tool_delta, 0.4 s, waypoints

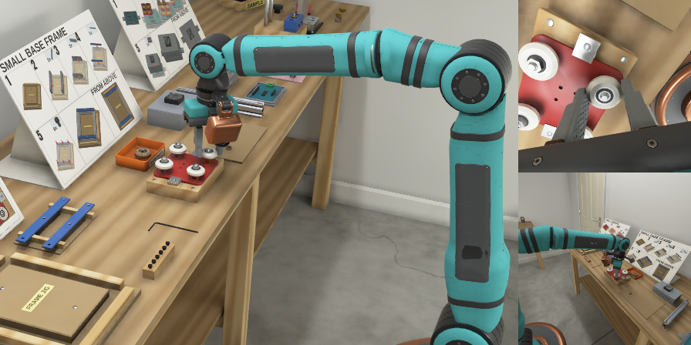R -50 876 1732, 0 100 0, 93 0 38, 38. Camera 944, 3 47 88, 100 -7 0

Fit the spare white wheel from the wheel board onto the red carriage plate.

R500500507500500500494
